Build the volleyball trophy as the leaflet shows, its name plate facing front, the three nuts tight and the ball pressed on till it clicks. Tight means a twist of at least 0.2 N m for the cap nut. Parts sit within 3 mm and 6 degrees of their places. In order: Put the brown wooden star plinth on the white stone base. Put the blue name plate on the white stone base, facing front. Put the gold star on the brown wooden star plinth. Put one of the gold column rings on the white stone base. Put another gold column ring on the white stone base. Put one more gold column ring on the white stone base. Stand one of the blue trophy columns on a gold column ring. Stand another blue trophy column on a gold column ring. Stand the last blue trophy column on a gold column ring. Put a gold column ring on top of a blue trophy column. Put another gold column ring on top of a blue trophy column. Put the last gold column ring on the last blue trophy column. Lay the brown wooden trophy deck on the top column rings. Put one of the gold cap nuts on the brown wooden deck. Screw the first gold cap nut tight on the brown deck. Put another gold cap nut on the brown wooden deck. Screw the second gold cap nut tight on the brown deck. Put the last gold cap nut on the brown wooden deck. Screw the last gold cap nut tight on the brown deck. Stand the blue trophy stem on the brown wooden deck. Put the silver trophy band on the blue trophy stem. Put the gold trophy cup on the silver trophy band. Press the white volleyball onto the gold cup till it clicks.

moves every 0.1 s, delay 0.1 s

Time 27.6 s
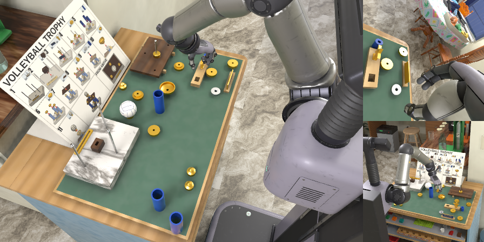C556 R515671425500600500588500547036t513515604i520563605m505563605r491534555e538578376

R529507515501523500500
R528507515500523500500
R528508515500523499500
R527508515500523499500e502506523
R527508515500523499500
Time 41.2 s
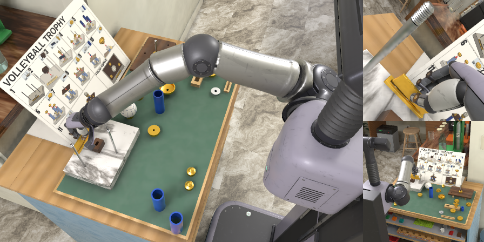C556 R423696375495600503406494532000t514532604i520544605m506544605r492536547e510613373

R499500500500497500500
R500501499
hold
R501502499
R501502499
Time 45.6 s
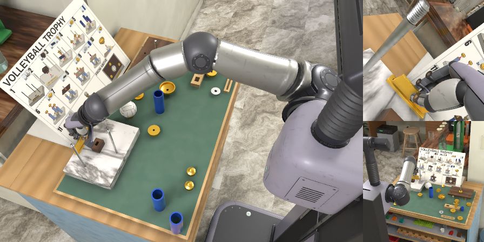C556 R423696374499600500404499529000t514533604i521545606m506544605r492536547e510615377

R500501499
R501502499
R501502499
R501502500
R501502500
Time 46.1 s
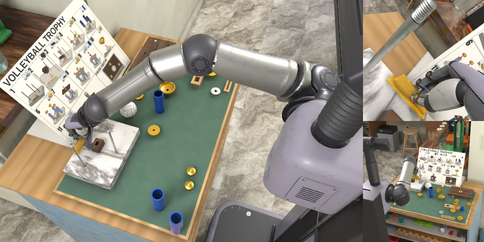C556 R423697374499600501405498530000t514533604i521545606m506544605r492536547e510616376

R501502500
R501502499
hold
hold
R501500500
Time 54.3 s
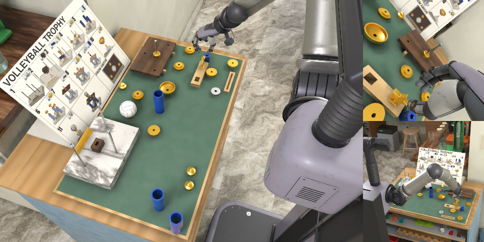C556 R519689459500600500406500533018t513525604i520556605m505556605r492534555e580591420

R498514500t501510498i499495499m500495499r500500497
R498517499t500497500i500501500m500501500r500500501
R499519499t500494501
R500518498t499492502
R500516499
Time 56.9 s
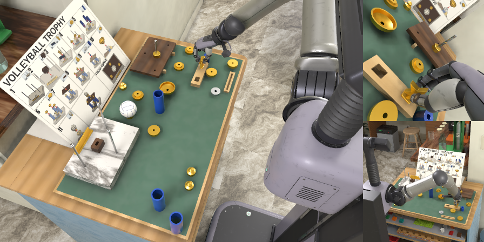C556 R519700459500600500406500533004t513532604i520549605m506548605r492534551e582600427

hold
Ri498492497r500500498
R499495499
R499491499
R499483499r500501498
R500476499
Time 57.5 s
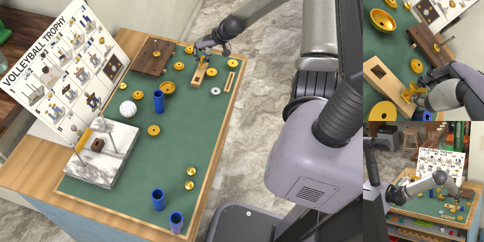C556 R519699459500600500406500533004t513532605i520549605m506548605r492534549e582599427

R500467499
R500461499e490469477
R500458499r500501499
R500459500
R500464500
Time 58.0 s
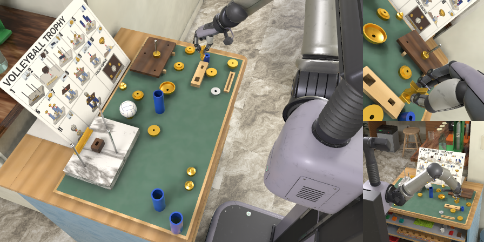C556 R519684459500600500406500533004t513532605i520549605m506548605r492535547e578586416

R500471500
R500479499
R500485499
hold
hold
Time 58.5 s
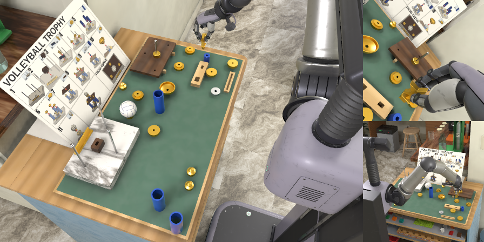C556 R519673459500600500406500533004t513532605i520549605m506548605r492536547e576580410

hold
hold
R498499499
R495497498
R488494495500498500500
R479490491500497500500e493498497
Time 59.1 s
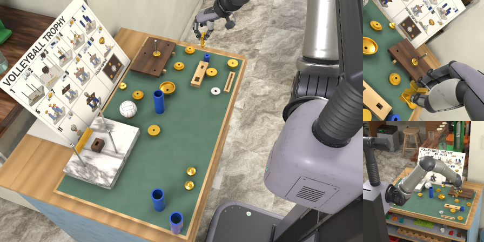C556 R517672459500600500405500533004t513532605i520549605m506548605r492536547e575580410

R469486486500495500500e491499497
R460483481500494500500e490499497
R453481474500493500500e486499496
R447481467500493500500e484499496
R443482460500493501500e481499495
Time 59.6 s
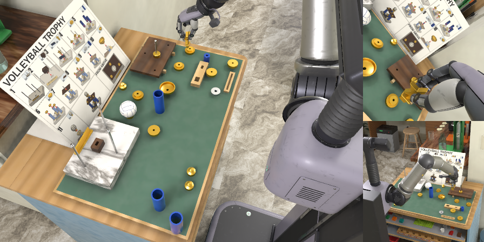C556 R500665450500600500403500524004t513532605i520549605m506548605r492536547e569579408

R441484454500494501500e478500495
R441486449500495501500e475500493
R442488446e472501491
R444490443e470501487
R447491441e468502484
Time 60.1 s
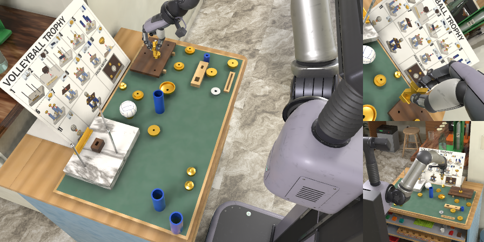C556 R474660429500600500402500517004t513532605i520549605m506548605r492536547e557579404

R450493440500501500500e467502481
R453494440500503500500e468503480
R456494440500504501500e468505479
R458494440500505501500e470507479
R461493439500506501500e470509480
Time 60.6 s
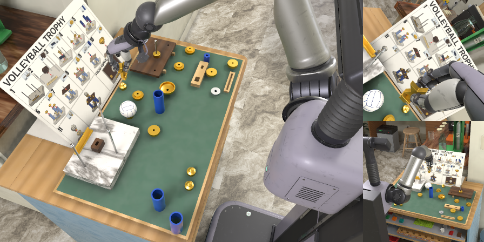C556 R453657403500600500402500521004t513532605i520549605m506548605r492536547e543581395

R463492438500506500500e470512481
R465492439499507501500e471514483
R470491443499506501500e473516485
R475492451500506501500e477515487
R482492461500505501500e481514489
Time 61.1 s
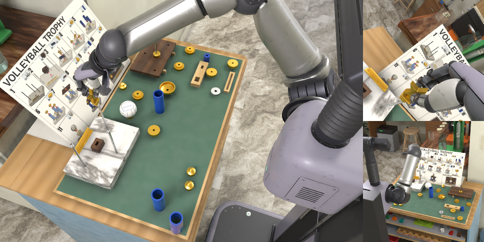C556 R438654378500600500405500530004t513532605i520549605m506548605r492536547e531587387

R487493471t501516494m499491495
R492495481500502500500e491507494
R496497490500501500500
hold
hold
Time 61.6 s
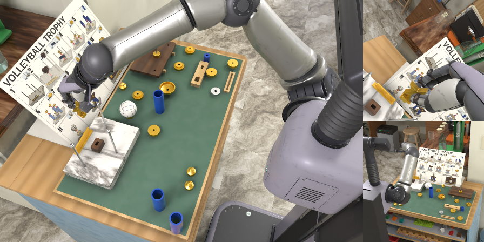C556 R434652370500600500406500533004t513532605i520549605m506548605r492536547e527590385

hold
hold
R501499499
hold
R502499499
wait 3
R501503500
R501507500
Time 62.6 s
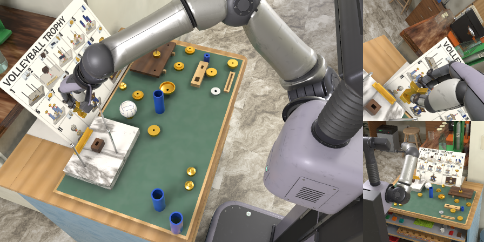C556 R435652370500600500406500533004t513532605i520549605m506548605r492536547e527589385

R501514500
R500519499
R500527499
R500532499
R501536499e490511497
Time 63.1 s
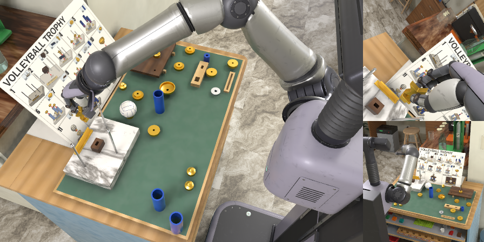C556 R435660370500600500406500533004t513532605i520549605m506548605r492536547e525591384

R502537499
R501537499
R500535500
R500531500
R500526500
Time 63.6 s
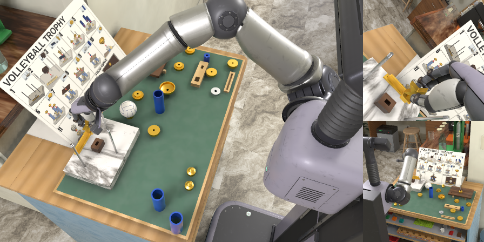C556 R435676370500600500406500533004t513532605i520549605m506548605r492536547e520597381

R501519500
R501512499
R501506499
hold
hold
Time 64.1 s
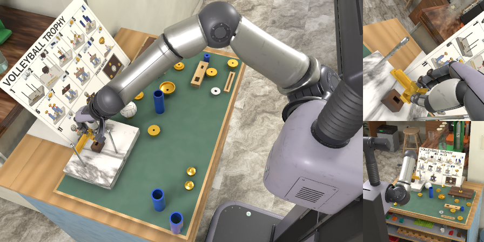C556 R435683370500600500406500533004t513532605i520549605m506548605r492536547e518599379

hold
R501500499
R500501498
R500503498500499500500
R500505497500498500500
R501506498
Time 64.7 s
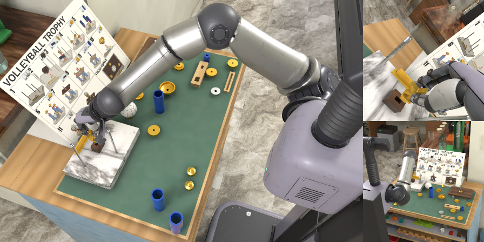C556 R435684370500600500405500533004t513532605i520549605m506548605r492536547e518599379

R501506497500498500500
R501505498
R501503499500499500500
hold
hold
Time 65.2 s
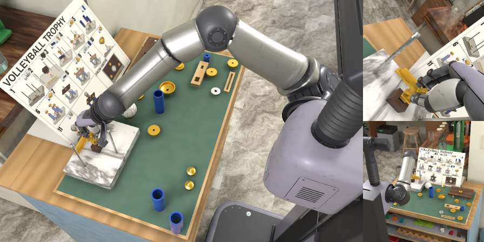C556 R435687370500600500405500530004t513532605i520549605m506548605r492536547e517600379

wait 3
R501500499
R501501499
R501503499
R500503499
R500503499
R500503499
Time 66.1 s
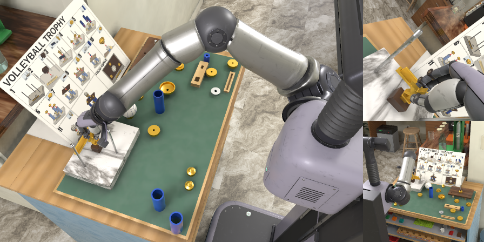C556 R435688370500600500405500530004t513532605i520549605m506548605r492536547e517601378

R501503500i498492497m499492497
R501503500
R501503500
R501504499e499503502
R501504499
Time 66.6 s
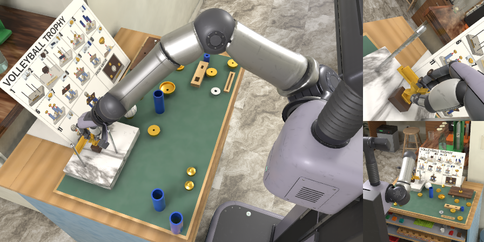C556 R435690370500600500405500530004t513532605i519549605m505548605r492536547e516602378

hold
R501501499
R501501499
hold
R500499499
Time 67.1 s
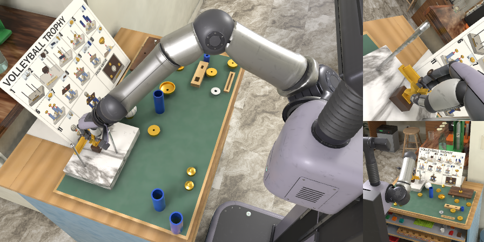C556 R435690370500600500405500530004t513532605i519549605m505548605r492536547e516602378

hold
hold
hold
hold
hold
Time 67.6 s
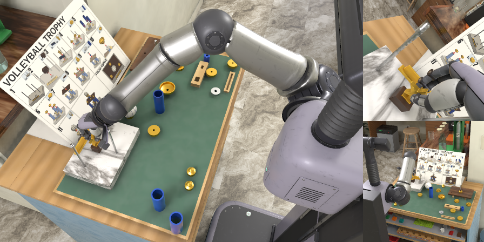C556 R435690370500600500405500530004t513532605i519549605m505548605r492536547e516602378

Rt500513495i499493497m500493496
Rt500505499i500497499m500497499
Rt500499500i500501500m500501500
Rt500498500i500503500m499502500
Rt500498499i500504500m500504500
Rt500497499i500504500m500504500
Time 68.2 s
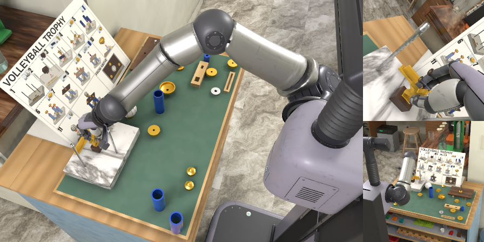C556 R435690370500600500405500530008t512529605i519551605m505550605r492536547e516602378

Rt500490499i500509500m500509500r500499504
Rt500491500i500506500m500507500
Rr500499504
Rr500499505
hold
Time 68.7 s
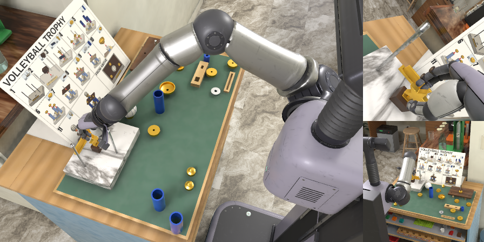C556 R435690370500600500405500530026t512520604i519558605m505558605r492534552e516602378

Ri501500500r500500504
Rr500500502
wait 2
R501496500
R501491500
R501483499
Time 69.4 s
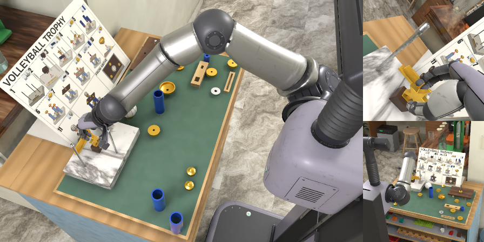C556 R435689370500600500405500530026t512520604i520558605m505559605r492534555e516602379

R501475498
R501467498
R502460499
R503454501
R504450505499499500500e518483518
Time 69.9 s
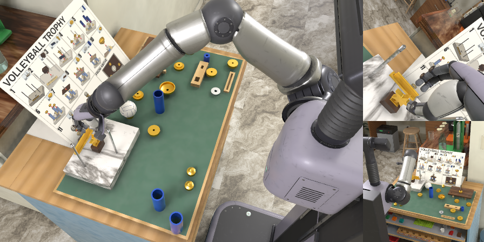C556 R435675370500600500405500530026t512520604i520558605m505559605r492534555e521595382

R508456517497499501500
R513467531494498502500
R518482544493498502500
R521492550492498502500
R522498553492498502500e530507552
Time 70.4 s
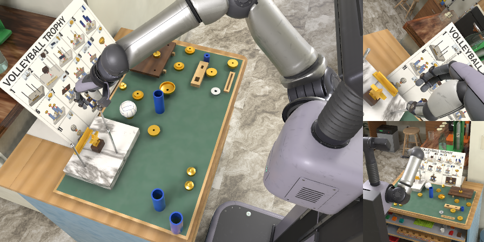C556 R441662383497600492404500528026t512520604i520558605m505559605r492534555e532591397

R522499552492498502500
R522501552492498502500
R522505552492498502500
R523512550491499502500
R523519548491499502500e531535541
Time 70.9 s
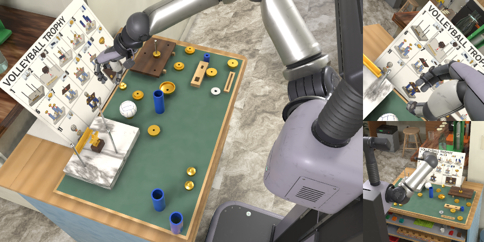C556 R450664406494598480403500525026t512520604i520558605m505559605r492534555e546598418

R522525545490500502500
R520528543490500502500
R519533539491500502500
R517538533493500502500
R512541523495500502500
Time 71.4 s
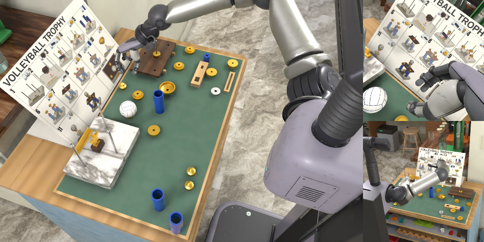C556 R459677424491594466403500525026t512520604i520558605m505559605r492534555e557615431

R507540513
R503536504
R501529500
R501521499
R501513499
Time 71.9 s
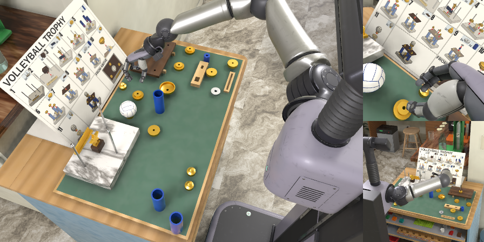C556 R461691427491593464403500525026t512520604i520558605m505559605r492534555e556622433

R501507499
R500502499
hold
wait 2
Ri499502501
Rt500493501i498509502m499492495
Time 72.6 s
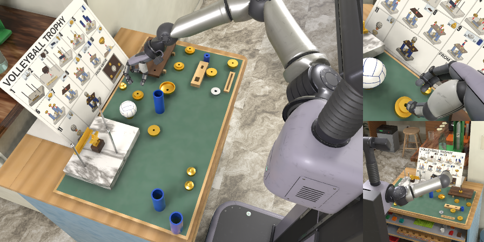C556 R461694428490593464403500525026t512520604i520559605m505559605r492534555e555624433

Rt500482502i497520502m499482481
Rt501474500i495525499m500481469
Rt501477497i495521496m500487466
Rm501495476
Rt500494498i498505498m501498491
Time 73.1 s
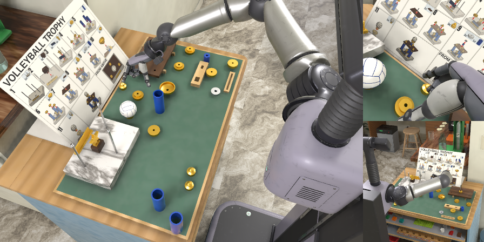C556 R461694428490593464403500525057t513491604i514586605m505537567r492534555e555624433

Rm500500496
Ri499503499m500500498
hold
hold
hold
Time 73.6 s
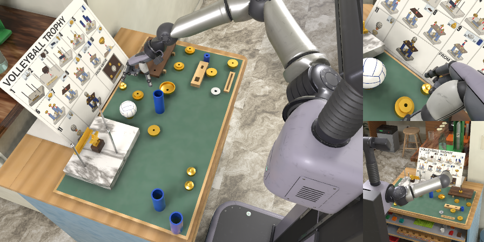C556 R461694428490593464403500525060t513490603i513589604m505536563r492534555e555624433

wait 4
R500501499t500513501i500492501
R500504498t500516501i500488501
R500508498t500514501i500488501
R500513498t500506500i500494500
R499518499t500503500
R499522499t500507500i500494500m500500499r500500499
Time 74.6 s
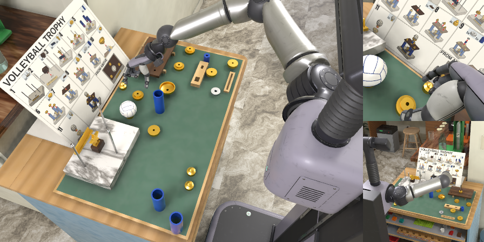C556 R461697427490593464403500525038t513505604i513576605m505536563r492534555e554625433

R499524499t500501500i500497500m500501500r499500500
R499523499t500499500m500501500r500500501
R499520499i500501500m500500501r500500501
R500516499
R501512499m500499500
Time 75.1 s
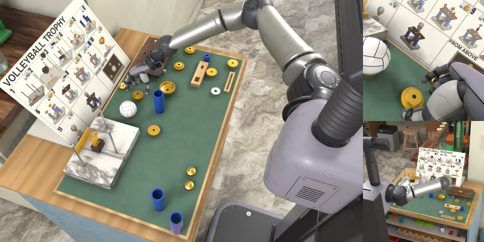C556 R460707427491593464403500525035t513507604i513572605m505537563r492534556e551632432

R501507499
R500503499
hold
hold
Rt500505500i500496500
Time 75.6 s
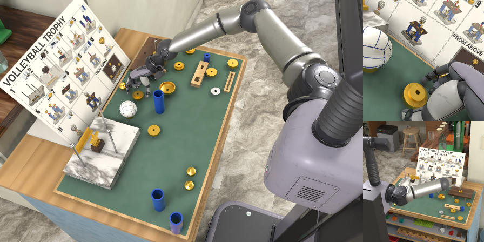C556 R460710427490593464403500525036t513506604i513573605m505536562r492534556e551633432

Ri500495500
Ri500495500
Rt500505500i500495500
Rt499505500i500495500
Ri500495500
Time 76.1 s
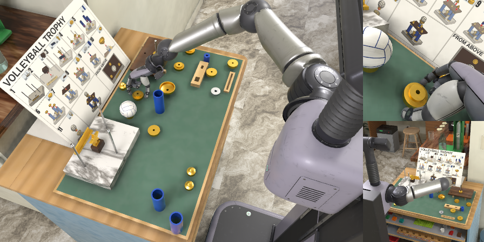C556 R460710427491593464403500525030t513508604i513565605m505536562r492534556e551633432

Rt499505500i500495500
Rt499505500i500495500
Rt499505500i500495500
Rt499505500i500495500
Ri500497499
